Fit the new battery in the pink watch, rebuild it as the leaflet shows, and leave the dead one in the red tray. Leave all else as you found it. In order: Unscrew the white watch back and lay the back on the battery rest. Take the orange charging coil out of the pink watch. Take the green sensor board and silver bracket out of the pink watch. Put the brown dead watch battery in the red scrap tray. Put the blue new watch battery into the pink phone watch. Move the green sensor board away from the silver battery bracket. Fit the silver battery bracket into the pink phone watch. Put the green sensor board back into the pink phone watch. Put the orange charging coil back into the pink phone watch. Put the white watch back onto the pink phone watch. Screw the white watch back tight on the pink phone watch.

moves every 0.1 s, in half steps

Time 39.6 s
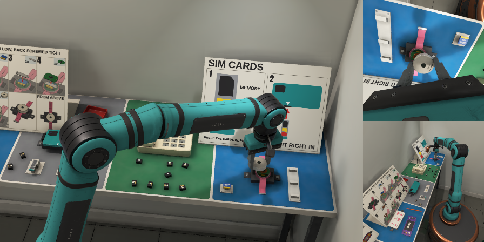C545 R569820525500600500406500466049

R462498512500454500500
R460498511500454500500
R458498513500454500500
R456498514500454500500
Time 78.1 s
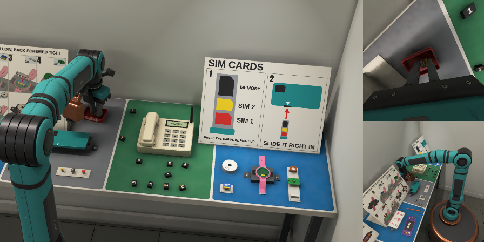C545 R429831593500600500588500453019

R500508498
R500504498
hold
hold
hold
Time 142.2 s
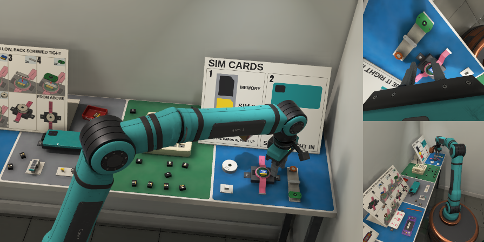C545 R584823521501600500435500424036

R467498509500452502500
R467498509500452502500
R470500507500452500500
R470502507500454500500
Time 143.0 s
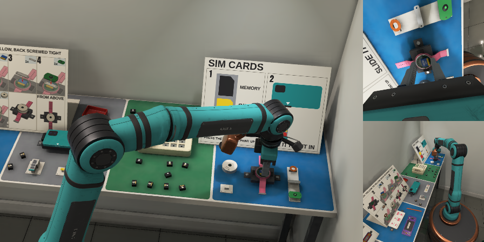C545 R574825523500600500486500401036

R494506501
hold
hold
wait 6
R496500499
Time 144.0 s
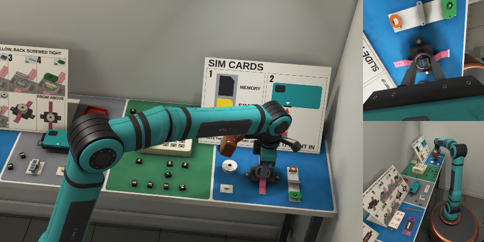C545 R574826524500600500489500401036

R496502501500500500497
R496504501500500500508
hold
R498500500500500500497
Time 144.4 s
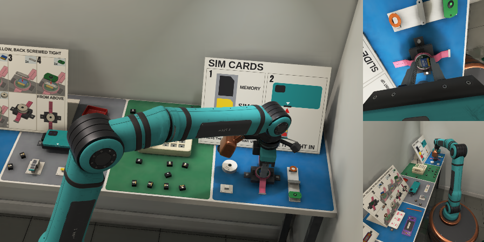C545 R573827524500600500489500401034

hold
hold
hold
R498498500500500500497
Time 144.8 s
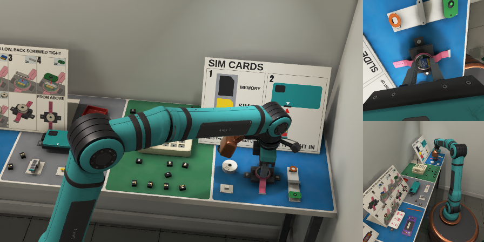C545 R574827524500600500489500401031

R498498500500500500496
hold
R496496499500500500497
hold
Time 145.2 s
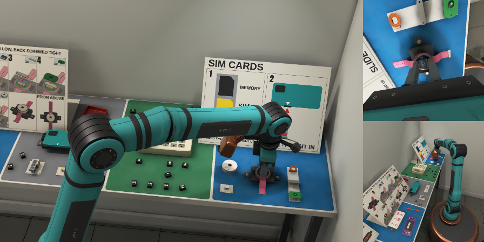C545 R573827524500600500489500401024

R496496499500500500497
hold
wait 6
R498498498500500498497
hold
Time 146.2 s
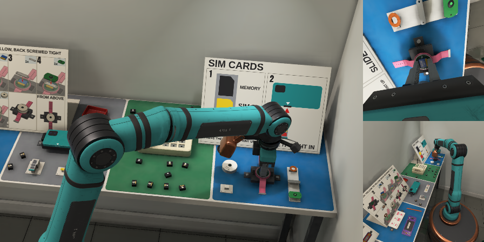C545 R573827524500600500489500401020

hold
R498496500500500500497
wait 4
R498500500
R498502500
R498504500
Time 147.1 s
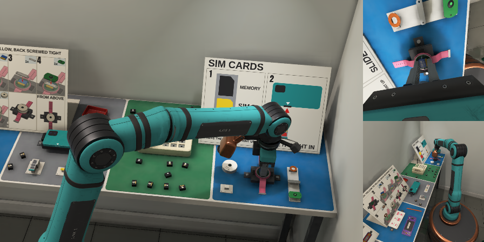C545 R573827524500600500489500401019

hold
R498506500
hold
R498502500
R498500500
hold
R498498500
hold
R498498500500500500510
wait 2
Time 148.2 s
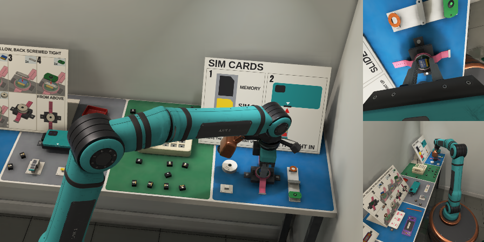C545 R574827524500600500489500401029

hold
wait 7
R498494500
R498490500
R498486500
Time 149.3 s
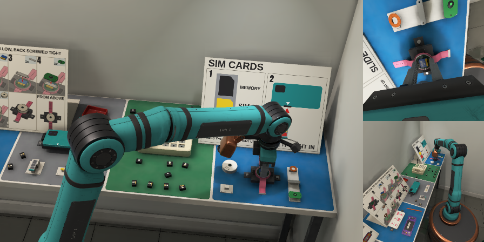C545 R574827524500600500489500401029

R498484498
R505482497
R513482495500500500497
R528486492
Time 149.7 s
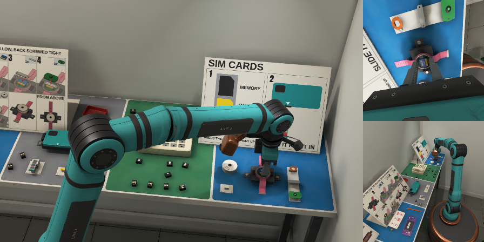C545 R575824523500600500489500401026

R542492487
R557494482500500498497
R569496477
R576500474500500498497
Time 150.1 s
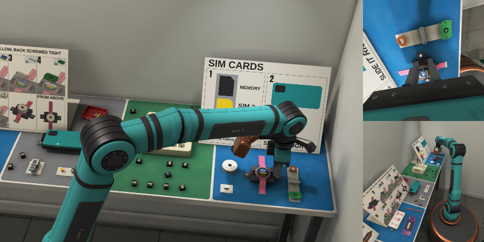C545 R585824520500600500490500401020

R576506472500500500500
R565514476
R552520481
R532522487
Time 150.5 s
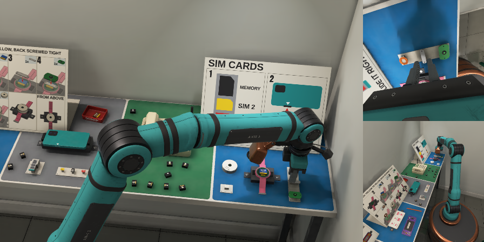C545 R596826517499600500490500401020

R518522494
hold
R500506498
hold
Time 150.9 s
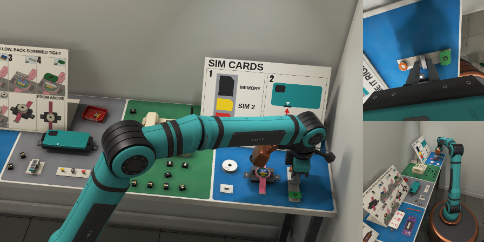C545 R598829516500600500490500401020

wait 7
R498498500
R498502500500500500497
hold
R498502500500500500497
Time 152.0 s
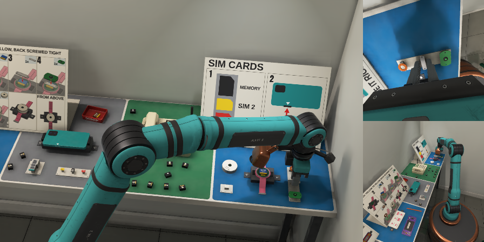C545 R598830516500600500490500401017

hold
hold
hold
R496498499500500498497
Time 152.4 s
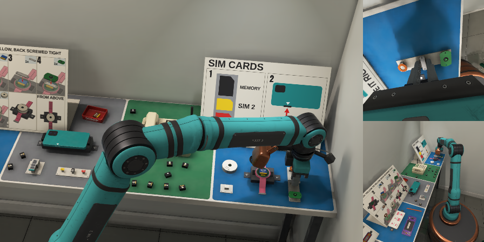C545 R598831516500600500490500401013

R496496499500500498496
hold
R498496500500500500497
hold
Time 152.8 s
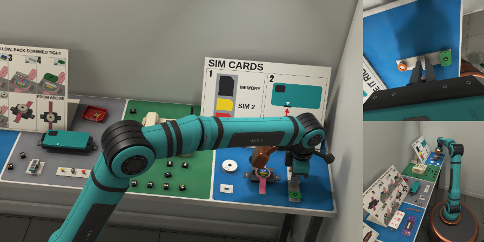C545 R598831516500600500490500401011

hold
hold
hold
R498496500500500500496
R498496500500500500508
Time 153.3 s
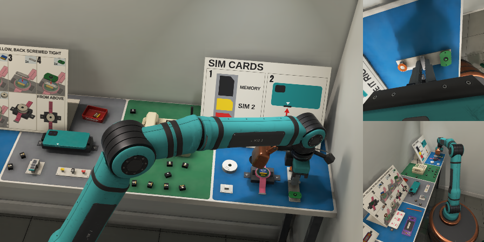C545 R598831516500600500490500401010

hold
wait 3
R498494502
R498490502
R496484501
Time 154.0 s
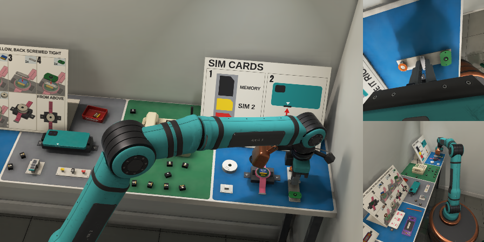C545 R598830516500600500490500401011

R492478500
R487474501
R476470505
R463468510
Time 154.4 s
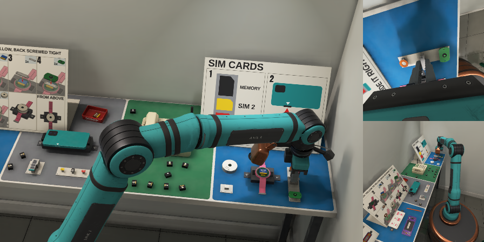C545 R597826517500600500490500401011

R443470518
R429474523
R420482525
R419492524
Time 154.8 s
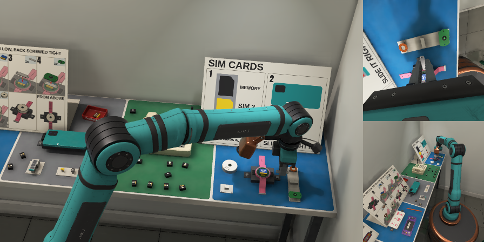C545 R586822520500600500490500401011

R425498522
R436502518
R454508512
R470514507
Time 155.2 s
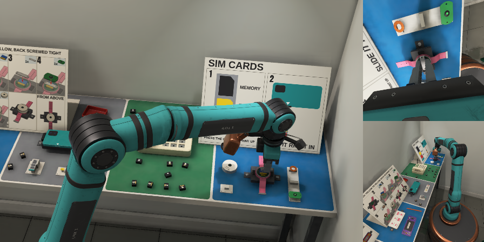C545 R575823523500600500490500401011

R485512503
hold
hold
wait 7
R498500500
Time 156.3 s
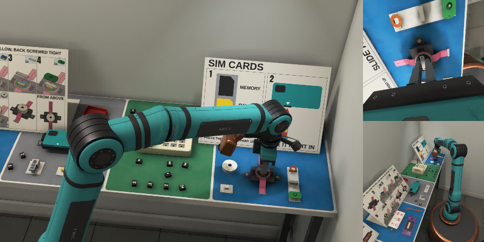C545 R574825524500600500490500401011

hold
R498502500
R496502499
hold
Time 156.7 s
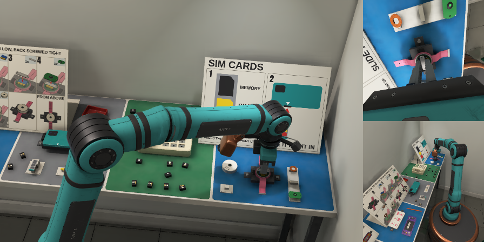C545 R574826524500600500490500401011

R498500500
R498500500
hold
hold
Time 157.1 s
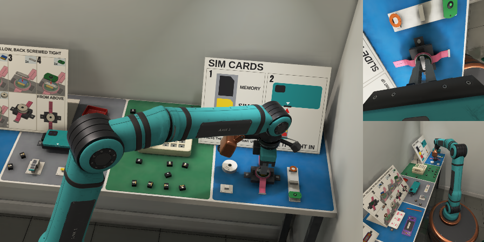C545 R573826524500600500490500401011

hold
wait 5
R498496500500500500514
R498496500500500500506
hold
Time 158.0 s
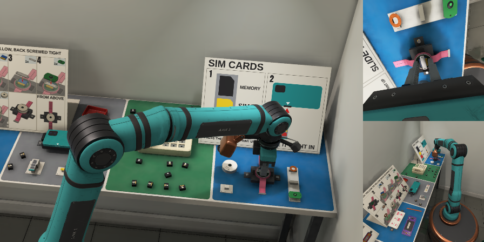C545 R573826524500600500490500401016

R498494500
R498492500
hold
hold
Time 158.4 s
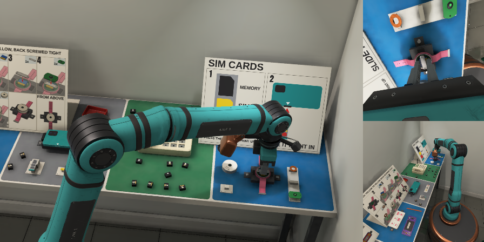C545 R574826524500600500490500401017

hold
R498496500500500500497
hold
R498496500500500500497
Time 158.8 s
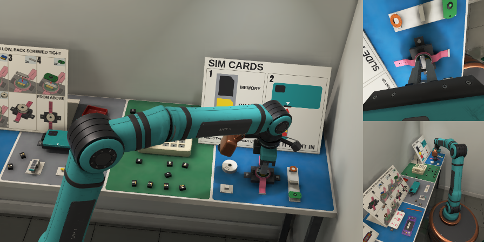C545 R574826524500600500490500401011

hold
R498498500500500498497
hold
R496498499500500500497
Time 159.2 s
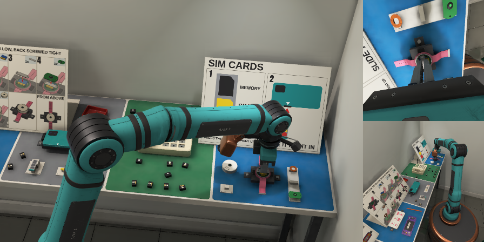C545 R574826524500600500490500401000

R496496499500500500500
hold
R498498500
R498502500
R498504500
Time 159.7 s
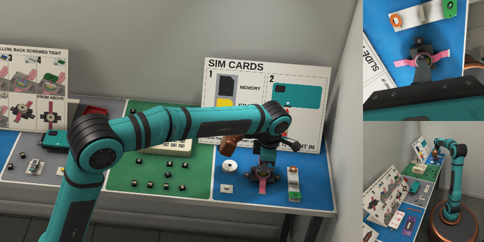C545 R574826524500600500490500401000

R498504498
R498504498
hold
R498506500
R498504500
R498502500
R498500500
R498496500
R498492500500500500520
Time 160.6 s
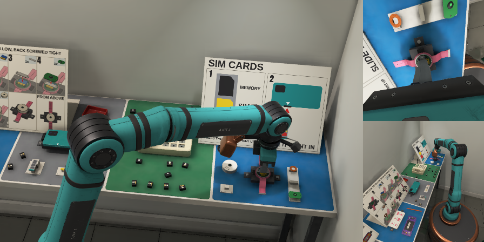C545 R574826524500600500490500401000

R498488500
R497486497500500500529
R497486497
R496488499
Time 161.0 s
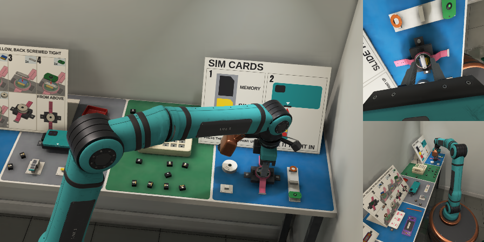C545 R574825524500600500490500401035

R498492500
hold
hold
R504494493
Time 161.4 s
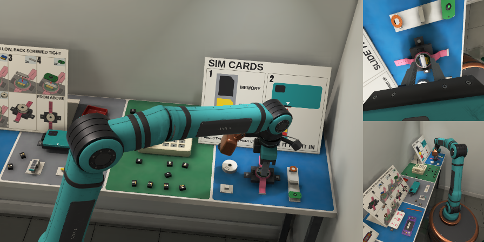C545 R574824524500600500490500401035

R511492486
R521490478
R529492470
R540494460
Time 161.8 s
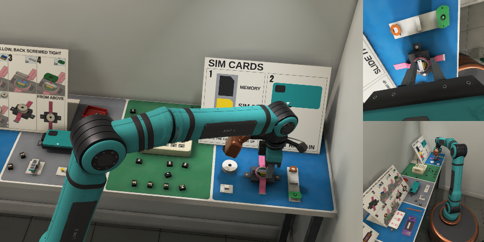C545 R578823520500600500490500401035

R550496452
R555498447
R557502447
R556504445
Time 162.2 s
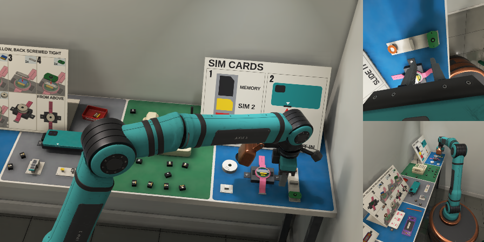C545 R587824512499600500490500401035

R553508447
R546516453
R535520463
R522522474
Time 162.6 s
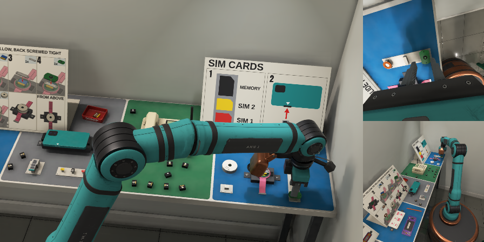C545 R595826504499600500490500401035

R512520484
R504514493
hold
hold
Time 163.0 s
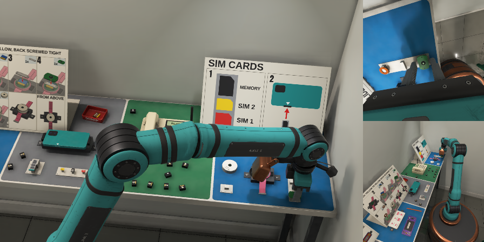C545 R597830502500600500490500401035

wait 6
R498500502
R498502502500500500497
R498504502
R498502500
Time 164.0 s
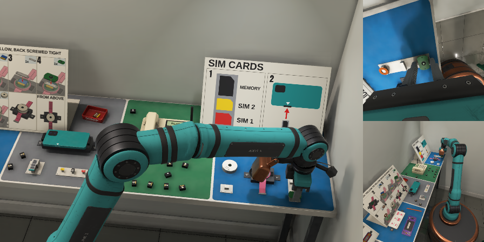C545 R597830502500600500490500401032

R498500500
hold
hold
R498498500500500498497
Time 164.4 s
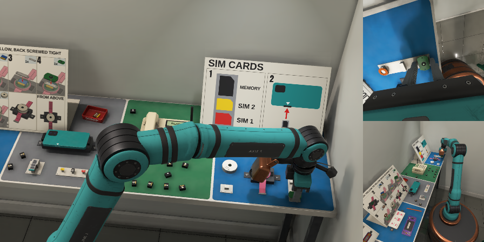C545 R597831503500600500490500401030

R498498500500500498496
hold
R498496500500500500497
hold
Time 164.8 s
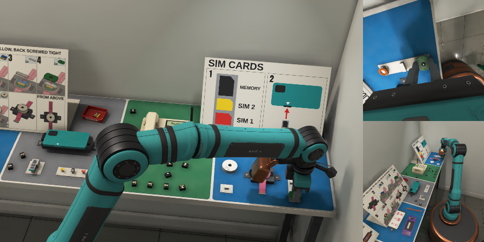C545 R597831503500600500490500401026

R496496499500500500497
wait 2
R498496500500500500496
R498496500500500500508
hold
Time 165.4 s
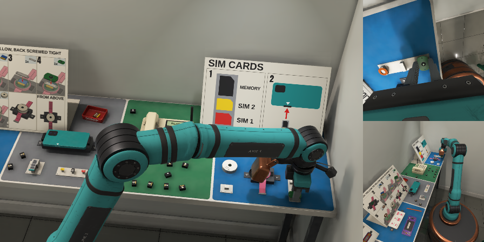C545 R597831502500600500490500401026

hold
R498498500
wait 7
R498494500500500500505
R498492500
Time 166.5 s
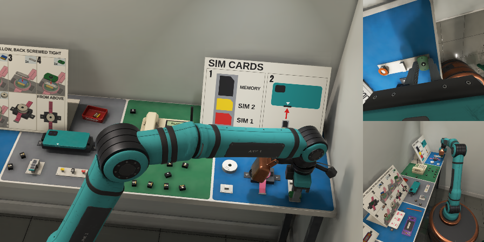C545 R597831503500600500490500401026

R498488500
R496484499
R493480503
R490476506
